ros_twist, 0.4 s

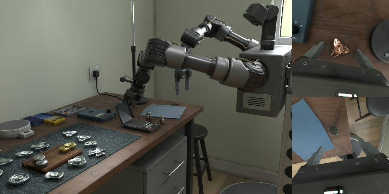R 455 44 82, 0 0 -100, 0 -100 0, 110. L 657 275 16, 47 -1 -88, 0 -100 1, 101. Camera -218 1529 482, 50 -82 -26, -86 -52 -2

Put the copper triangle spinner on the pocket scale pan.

right_twist: {linear: {x: 0.000, y: 0.000, z: 0.000}, angular: {x: 0.00, y: 0.00, z: 0.00}}
right_gripper: {position: 0.110}
left_twist: {linear: {x: 0.001, y: 0.000, z: 0.001}, angular: {x: 0.01, y: 0.02, z: 0.01}}
left_gripper: {position: 0.095}
